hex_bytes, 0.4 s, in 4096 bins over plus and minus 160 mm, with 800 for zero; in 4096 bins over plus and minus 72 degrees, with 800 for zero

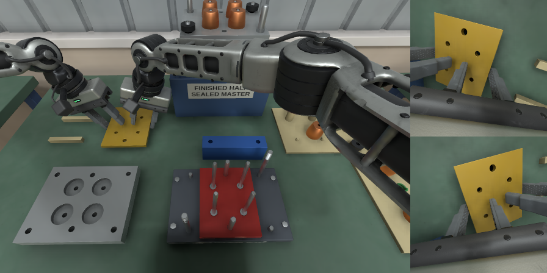R -173 391 360, -32 95 -1, -95 -32 -2, 41. L -260 392 358, 33 95 1, -95 33 -2, 41. Base. Head 0 52. Camera 418, 0 79 62, 100 0 0

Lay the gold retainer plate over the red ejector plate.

7F78247CC800800800A598037D17C37F9802805A4B800800800800800
